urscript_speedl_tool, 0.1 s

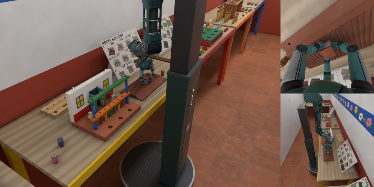R 37 727 1346, 0 100 0, -100 0 6, 26, tips 0 -20 151, 18 11 150, -20 11 151. Base. Camera 774, 0 53 85, 100 0 0

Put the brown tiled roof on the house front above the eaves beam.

speedl(in_tool([-0.001, 0.001, -0.016, 0.00, 0.00, 0.00]), a=5)
rq_move(237)
set_thumb([0.000, 0.000, 0.000])
set_index([0.000, 0.000, 0.000])
set_middle([0.000, 0.000, 0.000])
set_base([0.000, 0.000, 0.00])
